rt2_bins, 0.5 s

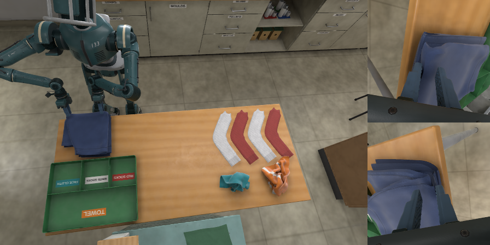R 365 -188 71, 49 4 -87, -87 -8 -49, 22. L 345 20 69, 65 6 -76, 75 7 65, 22. Base. Camera 944 447 1323, -38 9 -92, 3 100 8

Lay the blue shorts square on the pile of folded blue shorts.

0 122 127 163 122 173 127 203 119 132 163 124 186 127 203 128 128 128
